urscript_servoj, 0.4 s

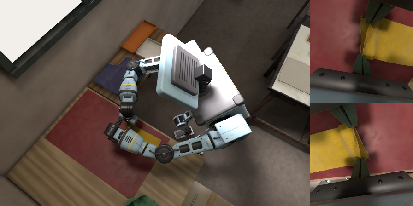R joints 98 27 -73 100 71 -93 29, 512 -81 48, 7 10 -99, 64 -77 -3, 2. L joints 107 -2 -77 49 80 -94 -90, 591 -15 48, -12 -5 -99, -64 77 4, 2. Torso joints 382. Base. Camera 529 425 1364, -16 -41 -90, -93 36 0
servoj([1.7119, 0.4661, -1.2788, 1.7464, 1.2371, -1.6206, 0.5104]) # right
rq_move(251) # right
servoj([1.8711, -0.0336, -1.3518, 0.8616, 1.3919, -1.6423, -1.5679]) # left
rq_move(251) # left
set_torso([0.382])
set_base([0.000, 0.000, 0.0000])

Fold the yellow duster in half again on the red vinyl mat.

servoj([1.7094, 0.4753, -1.2760, 1.7370, 1.2375, -1.6153, 0.4916]) # right
rq_move(254) # right
servoj([1.8750, -0.0819, -1.3543, 0.7732, 1.3857, -1.6297, -1.6068]) # left
rq_move(255) # left
set_base([0.000, 0.000, -0.0001])
